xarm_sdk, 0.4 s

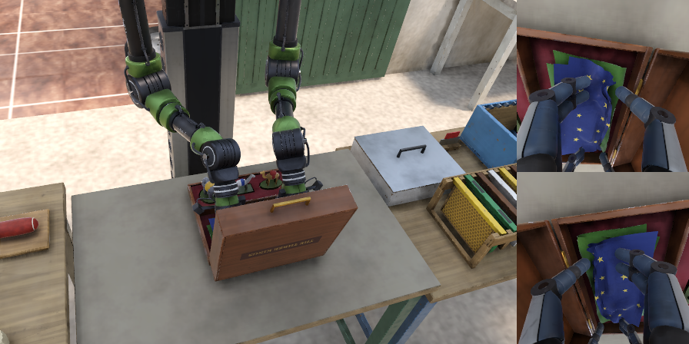R 529 -76 48, 3 2 -100, -100 4 -3, 35, tips 0 -27 146, 12 25 146, -12 25 147. L 532 102 48, 3 0 -100, 100 3 3, 36, tips 0 27 145, 12 -26 146, -12 -26 146. Base. Camera 1184 -293 985, -65 28 -71, 32 94 9
right.set_servo_cartesian([529.0, -76.3, 48.0, -178.2, 1.1, -92.3])
right.set_gripper_position(233)
right.move_thumb(0.0, -26.5, 145.5)
right.move_index(11.5, 25.0, 146.0)
right.move_middle(-11.5, 25.3, 146.6)
left.set_servo_cartesian([532.2, 101.7, 48.0, 178.2, 0.0, 91.9])
left.set_gripper_position(241)
left.move_thumb(0.0, 26.8, 145.2)
left.move_index(11.5, -25.5, 146.4)
left.move_middle(-11.5, -26.5, 146.4)
base.move(0.0, 0.0, 0.0)

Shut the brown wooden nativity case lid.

right.set_servo_cartesian([521.1, -74.6, 91.2, -177.2, 1.0, -93.3])
right.set_gripper_position(234)
right.move_index(11.5, 25.6, 146.2)
right.move_middle(-11.5, 25.3, 146.7)
left.set_servo_cartesian([524.3, 106.5, 91.1, 177.8, 0.1, 91.9])
left.set_gripper_position(265)
left.move_thumb(0.0, 29.1, 144.8)
left.move_index(11.5, -27.8, 146.4)
left.move_middle(-11.5, -27.7, 146.3)
base.move(0.1, 0.0, 0.0)
